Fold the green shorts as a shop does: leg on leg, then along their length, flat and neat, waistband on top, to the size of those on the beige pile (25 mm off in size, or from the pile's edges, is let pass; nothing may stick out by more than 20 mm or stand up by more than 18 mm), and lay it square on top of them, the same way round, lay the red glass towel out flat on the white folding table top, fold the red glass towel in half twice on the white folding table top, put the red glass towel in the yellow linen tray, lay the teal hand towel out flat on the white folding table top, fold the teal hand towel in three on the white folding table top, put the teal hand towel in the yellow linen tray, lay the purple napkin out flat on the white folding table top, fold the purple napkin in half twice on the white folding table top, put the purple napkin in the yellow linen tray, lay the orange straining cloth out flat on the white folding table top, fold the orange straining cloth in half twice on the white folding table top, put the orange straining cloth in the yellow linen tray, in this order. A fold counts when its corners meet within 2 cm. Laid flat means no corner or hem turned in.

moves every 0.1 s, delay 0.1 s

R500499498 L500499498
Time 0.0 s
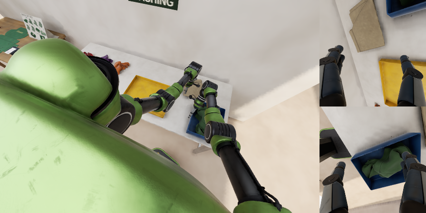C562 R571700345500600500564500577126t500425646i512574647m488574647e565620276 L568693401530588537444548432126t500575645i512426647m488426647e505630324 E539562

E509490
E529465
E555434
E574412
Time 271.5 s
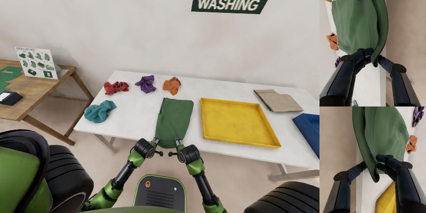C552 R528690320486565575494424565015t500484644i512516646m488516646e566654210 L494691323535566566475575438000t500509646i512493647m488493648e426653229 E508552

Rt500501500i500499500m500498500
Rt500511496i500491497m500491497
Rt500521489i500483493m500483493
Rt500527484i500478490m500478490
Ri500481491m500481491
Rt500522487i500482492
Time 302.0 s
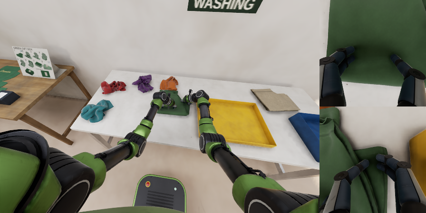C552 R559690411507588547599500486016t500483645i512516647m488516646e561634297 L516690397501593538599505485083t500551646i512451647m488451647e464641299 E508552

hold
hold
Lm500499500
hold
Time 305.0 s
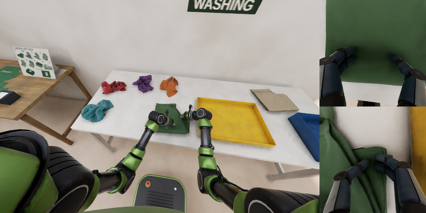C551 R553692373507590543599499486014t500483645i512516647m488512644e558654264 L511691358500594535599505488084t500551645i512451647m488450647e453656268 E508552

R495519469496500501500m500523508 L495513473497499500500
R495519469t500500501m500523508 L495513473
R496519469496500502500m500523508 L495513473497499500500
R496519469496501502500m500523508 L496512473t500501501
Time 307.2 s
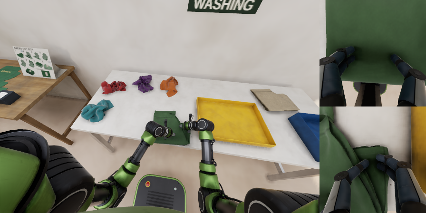C551 R550691353506592539599499486016t500483646i512516647m488517647e556657245 L508690338499595531599504489083t500551645i512451647m488451647e444657253 E508552

L499482515501501500500
L499484521m500499500
Rm500518505 L499488525501502500500m500499499
Rm500517504 L499494528m500498499
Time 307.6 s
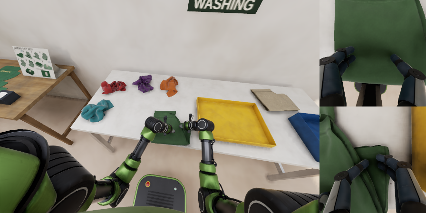C552 R552690351505592538599499487018t500483646i512516647m488519648e558657243 L509684341500595532599504489083t500551646i512451647m488452648e450657254 E508552

Rm500516504 L499498529501501500500
L499500530
Rm500515504 L499501529
L499501529
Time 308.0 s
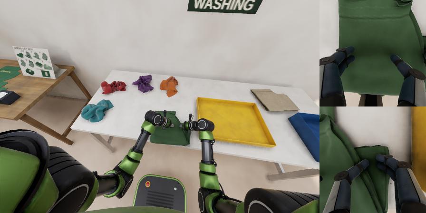C552 R549690349506592538599500486017t500483646i512516647m488519648e554657241 L506684350500595532599504486083t500551646i512451647m488450647e449656262 E508552

Rm500514503 L499502528
L499502529
Rm500513503 L499503529
L499503529
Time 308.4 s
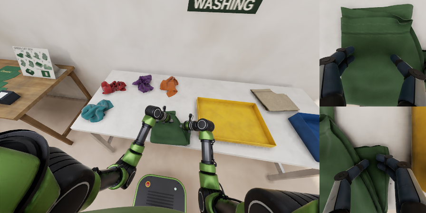C552 R549690349506592538599499486017t500483646i512516647m488518647e554657241 L506684361500595532599504486083t500551646i512451647m488450647e453655269 E508552

Rm500513503 L499504529
L499505528
Rm500512504 L500506525
L500506521
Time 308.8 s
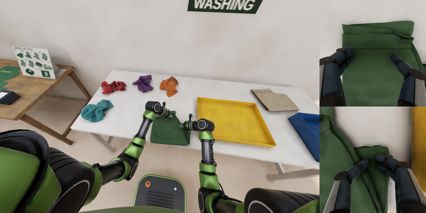C552 R549691349506592538599500486017t500483646i512516647m488518647e554657241 L505686371500595532599504486083t500551646i512451647m488450647e455653277 E508552

Rm500511504 L500504514
L500502507
Rm500511504
Rm500510504
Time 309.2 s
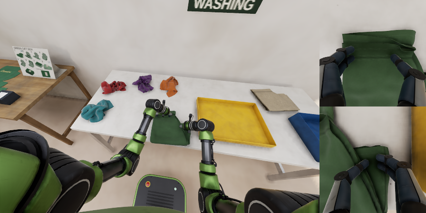C552 R549691349506592538599500486017t500483646i512516647m488518647e554657241 L505687375500595532599504486083t500551646i512451647m488450647e456652281 E508552

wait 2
Rm500509504
L500501500
L501501501
L501501501
Rm500509504
hold
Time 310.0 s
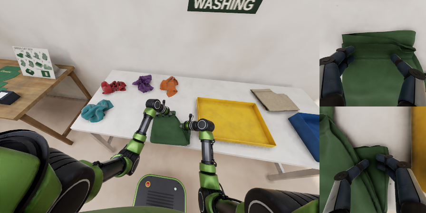C552 R549691349506592538599499486017t500483646i512516647m488517647e554657241 L505687376500595533599504486083t500551646i512451647m488450647e456651282 E508552

Rm500508504
hold
Rm500508503
L500501499
L500503500
L500504500
L500505500
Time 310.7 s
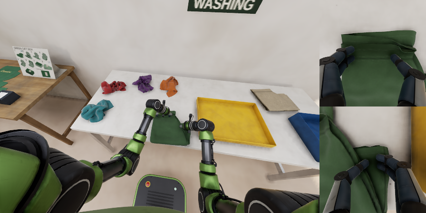C552 R549691349506592538599499486017t500483646i512516647m488517647e554657241 L505688376500595533599504486083t500551646i512451647m488450647e456651282 E508552

Rm500507504 L500506500
Rm500507503 L500507499
Rt500500499 L500507499
L500506499
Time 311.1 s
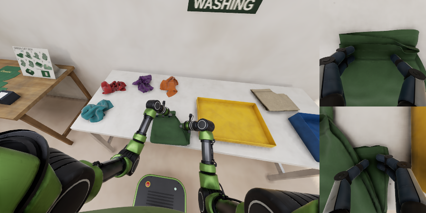C552 R549691349506592538599499486017t500483646i512516647m488517647e554657241 L505690376500595533599504486083t500551646i512451647m488450647e456652281 E508552

L500506499
R500500500500500500500 L500499499m500501500
Rt500500501 L500499499t500501500
Rm500506503
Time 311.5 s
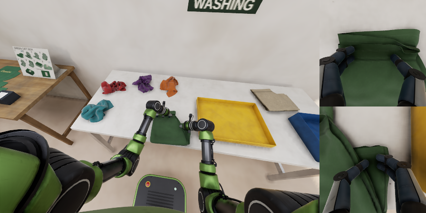C552 R549690349506592538599499486017t500483645i512516647m488517647e554657241 L505691376501594533599504486083t500551646i512451647m488449646e456652281 E508552

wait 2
Rm500504502
hold
R501500499
R501498499m500503501
R500497499 Lm500502501
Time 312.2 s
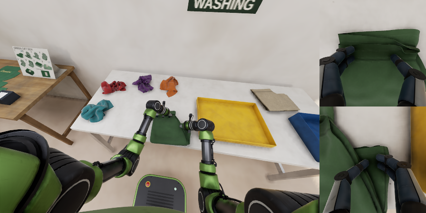C552 R549690349506592538599499486017t500483646i512516647m488518648e554657241 L505691376500595533599504486084t500551646i512451647m488450646e456652281 E508552

R500496499m500502500
hold
Rm500498499 Lm500502500
Rm500497499
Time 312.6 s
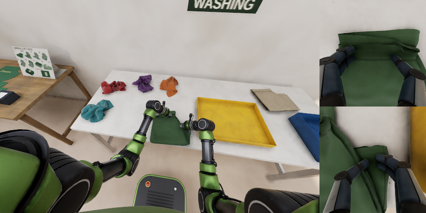C552 R549689348506592538599499486018t500483646i512516647m488520648e554657241 L505690375500595533599504486084t500551646i512451647m488450647e456652281 E508552

Rm500497499
Rm500498499
hold
Rm500499499 L500500497m500501500
L499500495
L499500493
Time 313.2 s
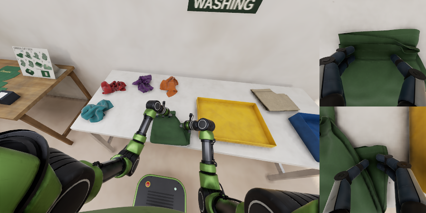C552 R549689348506592538599499486016t500483646i512516647m488516647e554657241 L505690375500595533599504486083t500551646i512451647m488451647e456652281 E508552

L499501493
L499501493t500500499m500500499
L499501493
L499501493
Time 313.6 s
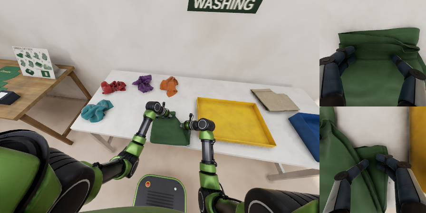C552 R549689348506592538599499486016t500483646i512516647m488516646e554657241 L505691373500595533599504486083t500551645i512451647m488451646e455652279 E508552

L499500494m500499500
L499500495
L499500497
Lt500500501
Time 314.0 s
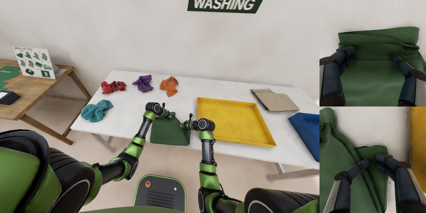C552 R549689348506592538599499486016t500483646i512516647m488516646e554657241 L505691371500595533599504486084t500551645i512451647m488450646e455653277 E508552

Lm500500501
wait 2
R500500499
R500502499
R500503499
R499503500
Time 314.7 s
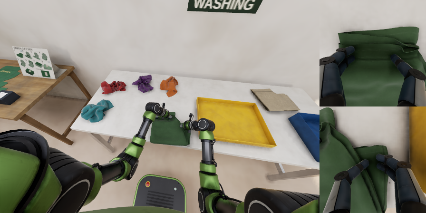C552 R549689348506592538599499486016t500483646i512516647m488516646e554657241 L505691371500595533599504486084t500551646i512451647m488450647e455653277 E508552

R499502500
hold
R500500499
R500500499
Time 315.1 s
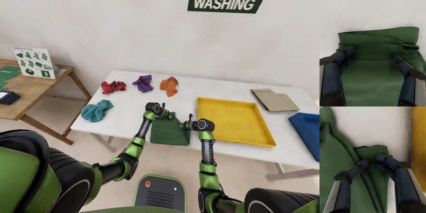C552 R549690349506592538599499486016t500483646i512516647m488516646e554657241 L505691371500595533599504486084t500551646i512451647m488450647e455653277 E508552

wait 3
L499500498
L499500496
L499500494
Rm500501501 L499501493m500500499
L499500494
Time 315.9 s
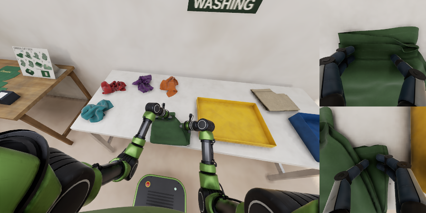C552 R549690349506592538599499486016t500483646i512516647m488516646e554657241 L504691370500595533599504486084t500551646i512451647m488450647e454653276 E508552

L499500494
L499500494
L499500494
Lm500500501
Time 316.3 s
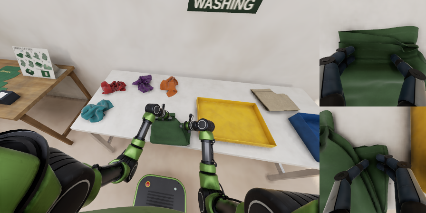C552 R549690349506592538599499486016t500483646i512516647m488516647e554657241 L504691369500595533599504486084t500551646i512451647m488450646e454654275 E508552

hold
Lt500499500
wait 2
R500490499 L499500499
R500482499501499500500t500501500
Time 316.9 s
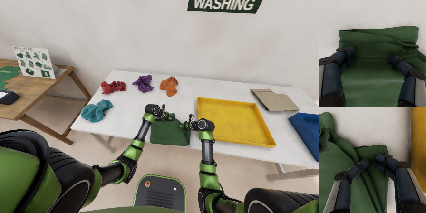C552 R549690349506592538599499486016t500483646i512516647m488516647e554657241 L504691368500595533599504486083t500551645i512451647m488450647e453654274 E508552

R500477500502495499500m500499500
R499480500504490497500i500499500
R498486500506485496500
R498492500507482496500t500502500m500498500
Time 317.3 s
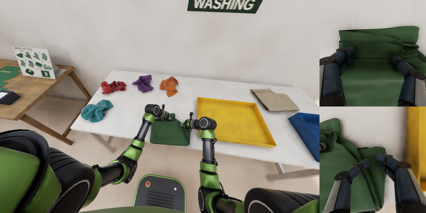C552 R549684349505591540600498491015t500483646i512516647m488516647e554657242 L504691368500595533599504486083t500551645i512451647m488450647e453654274 E508552

R498495500507481495500t500501500i500499500
R497495501507481495500t500502500
R496496502507481495500t500501500i500499500
R495496503507481495500m500499500 Lm500500499
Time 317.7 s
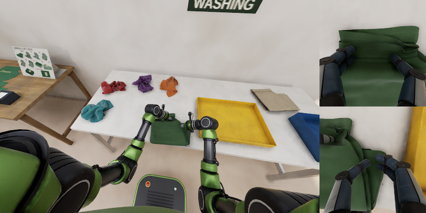C552 R548681349501587549599492513013t500485646i512515647m488514647e554657242 L504691368500595533599504486083t500551645i512451647m488450647e453654274 E508552

R495497504508481495500i500498500
R494497504508481496500t500501500i500499500
R493497505507481496500i500498500m500499500
R492497506507481495500i500499500 Lt500500501
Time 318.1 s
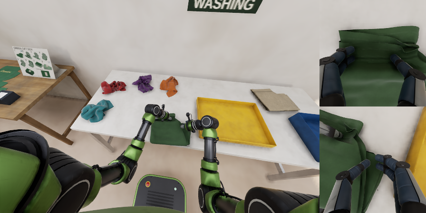C552 R546680351493583556593484534011t500486646i512513647m488513647e554657244 L504691368500595533599504486083t500551645i512451647m488450646e453654274 E508552

R491498506507481495500t500501500i500499500m500499500 Lt500501500
R490499506508481495500 Lt500501500m500500501
R490499507508481495500t500501500i500498500m500498500 Lt500500499
R489498508508481495500i500499500m500499500
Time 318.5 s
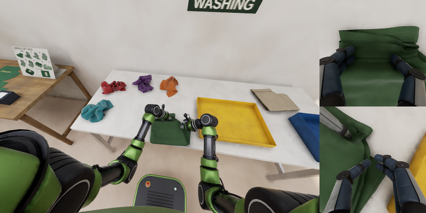C552 R543680353484578560582476552009t500487646i512512647m488513647e555656247 L504691368501595533599504486084t500551646i512451647m488450646e453654274 E508552

R488499509507481495500t500504498i500497499m500496499 Lt500499500
R487499509507481495500t500501500i500499500m500499500
R486499510507481495500t500504498i500497499m500496498
R486500510507481495500t500500501i500499501m500499500
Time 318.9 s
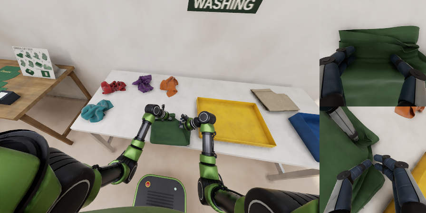C552 R539679357475574563566465567004t500489645i512511646m488510647e555656251 L504691368500595533599504486083t500551645i512451647m488450647e453654274 E508552

R485500511507481495500t500504499i500497499m500496499
R482501512507482496500t500508496i500494497m500493497
R476509515505488497500t500499500i500500501m500501500 Lm500499500
R472518516i500502501
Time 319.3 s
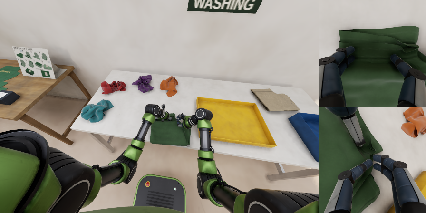C552 R533679361465570562547456577000t500492644i512508646m488507646e555655256 L504691368500595533599504486083t500551645i512451647m488450647e453654274 E508552

R478526512i500503502m500504502
R487526506
R496518501500500500500
Rt500500501
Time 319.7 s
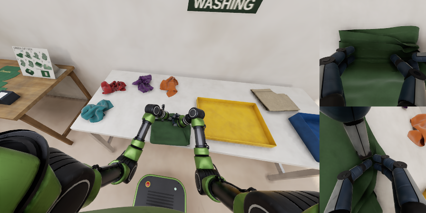C552 R526687366462569562542454578002t500490645i512509647m488509646e553654259 L504691368500595533599504486084t500551645i512451647m488450647e453654274 E508552

hold
R500501499
hold
hold
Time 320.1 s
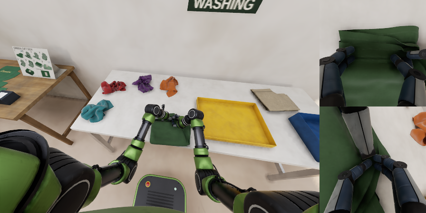C552 R525689366462569561542454578003t500490646i512509647m488510647e553654259 L504691368500595533599504486083t500551645i512451647m488450647e453654274 E508552

R500499501
R500499503
R501500506
R502501508
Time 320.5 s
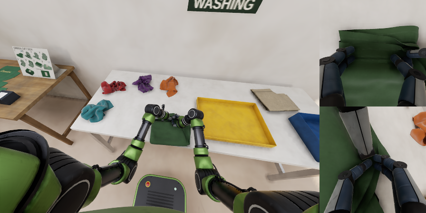C552 R525689366462569561542454578002t500490646i512509647m488509647e553654260 L504691368500595533599504486083t500551645i512451647m488450647e453654274 E508552

R502500510 Lt500500501
R502500510t500499500
R502500510
R503500510 Lm500500499
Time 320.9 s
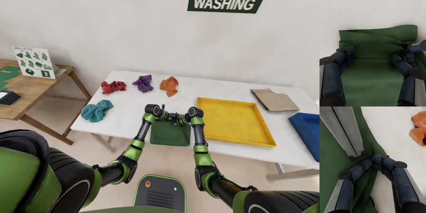C552 R526690370462569561542454578002t500490646i512509647m488509646e554653263 L504691368500595533599504486084t500551646i512451647m488450647e453654274 E508552

R503500511 Lt500498500i500502500m500502500
R503501510 Lt500492499i500506500m500506500
R502501508 Lt500486499i500511500m500510500
R502500506t500501500 Lt500488499
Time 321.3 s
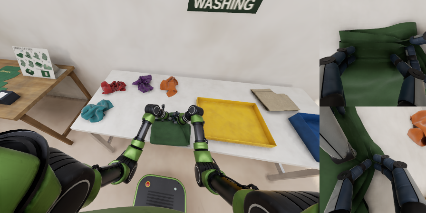C552 R527690373462569561542454578003t500489646i512509647m488509646e554652266 L504691368501595533599504486078t500548646i512453647m488452647e453654274 E508552

R501500504 Li500508500m500509500
Lt500494500i500506500m500508500
Lt500496500
hold
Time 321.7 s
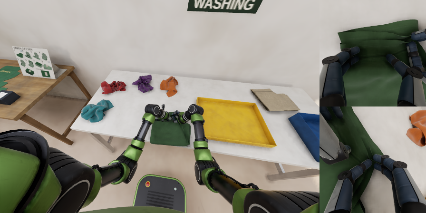C552 R528690375462569561542454578003t500489646i512509647m488509646e554651268 L504691368500595533599504486061t500540645i512463647m488461647e453654274 E508552

hold
R500501498
R499501496 Lt500498500
R499501493t500501499 Lm500502500
R499501490
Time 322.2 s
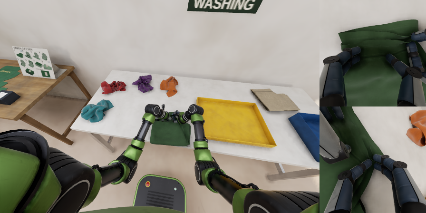C552 R528690375462569561542454578002t500490646i512509647m488509646e554651268 L504691368500595533599504486059t500539645i512465647m488462647e453654274 E508552

R499501488500499499500
R499500488 Lt500499500
R499500490t500498501
R499500492
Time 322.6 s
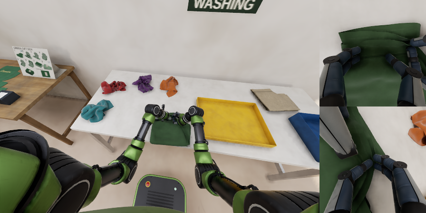C552 R527690371462569561541453578001t500491644i512509647m488509647e554652265 L504691368500595533599505486058t500539645i512465647m488463647e453654274 E508552

hold
Rt500497501
Rt500497502
hold
Rt500496502
hold
L500497499i500499500m500501500
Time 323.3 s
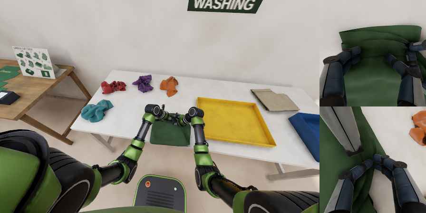C552 R527690369462570561541453578001t500491645i512509647m488509647e554653263 L504691368500595533599505486058t500539645i512465647m488463647e453654274 E508552

Rt500495501 L499494498t500501500i500498500m500499500
L499491495501502500500i500497500m500498500
L498490491502503499500t500502500i500496500m500497500
Rt500495502 L497492486503504498500t500502500
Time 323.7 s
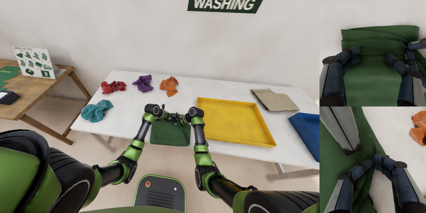C552 R527690369462570561541453578002t500490645i512509647m488509647e554653263 L504689367501594533599505485060t500539645i512463647m488462647e453654273 E508552

L497495484503504498500t500503500i500496500m500497500
L497498482503504498500
L498499482502503499500t500503500i500497500m500497500
L498499481
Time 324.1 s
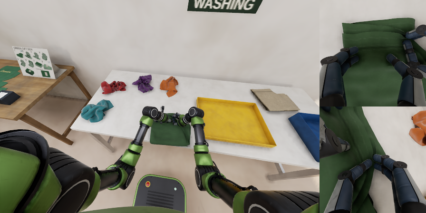C552 R527690370462569561541453578002t500490645i512509647m488509647e554653263 L503687361505593536598503480066t500542645i512459647m488459647e451655268 E508552

L500499481501501500500t500503500i500497500m500497500
Rt500495502 L501500482t500503500
L502500482t500504500i500496500m500497500
L503500482
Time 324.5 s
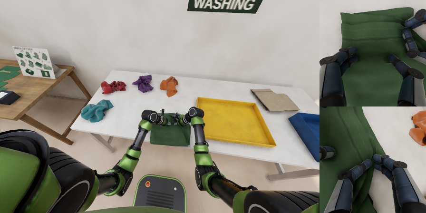C552 R527690370462569561541453578002t500490646i512509647m488509647e554653263 L503687355505593537598503479071t500545645i512456647m488456647e449656262 E508552

L505499482t500503500i500497500m500497500
L506500483
L507500483t500503500i500498500m500497500
L506500485t500503500
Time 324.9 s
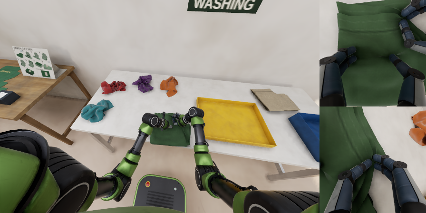C552 R527690370462569561541453578003t500490646i512509647m488509647e554653263 L505687349505593537598503479077t500548645i512454647m488454647e447657258 E508552

L504500489t500502500
L503499494
Rt500495501 Lt500499500
hold
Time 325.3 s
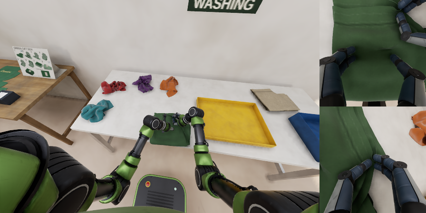C552 R527690370462569561541453578003t500490646i512509647m488509647e554653263 L506687346505593537598503479080t500550646i512453647m488452647e446657256 E508552

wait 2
L502499497t500501500i500498500m500499500
L505499494t500502500i500497500m500498500
L508499490501500499500
L510500487502500499500t500503500i500497500m500497500
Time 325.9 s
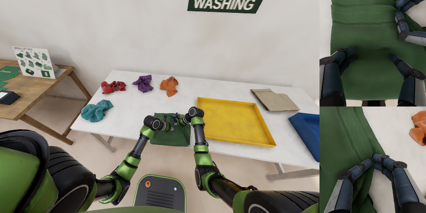C552 R527690370462569561541453578003t500489645i512509647m488509647e554653263 L507687345505593537598503479082t500550646i512451647m488451647e446657255 E508552

L510500484
Rt500496502 L510499484502500499500t500503500i500497500m500497500
L510499483502500499500
L510500482503500499500t500503500i500497500m500497500
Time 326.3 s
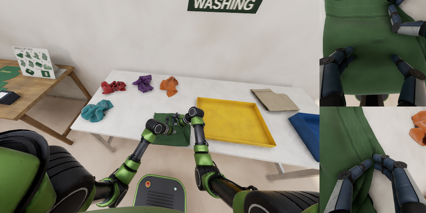C552 R527690370462569561541453578003t500489645i512509647m488509647e554653263 L511687340506592539598502479087t500553646i512448647m488448647e444657252 E508552

L509500482503500500500t500502500m500498500
L507499481503500500500t500502500m500498500
L506499481
L505499481502500499500t500502500i500498500m500498500
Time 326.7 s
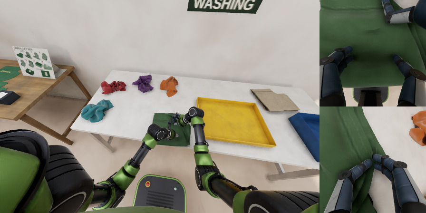C552 R527690370462569561541453578003t500490646i512509647m488509647e554653263 L514687334506590542598503480092t500555646i512446647m488446647e441657249 E508552

L504500481502501499500
L504500481503501499500
L503500483m500499500
L502499487502500500500
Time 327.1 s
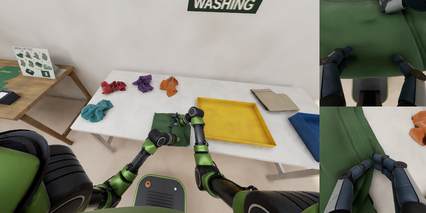C552 R527690370462569561541453578003t500490646i512509647m488509647e554653263 L515687327507589545598503479094t500556646i512445647m488445647e438656245 E508552

hold
L500500496
Rt500495502
hold
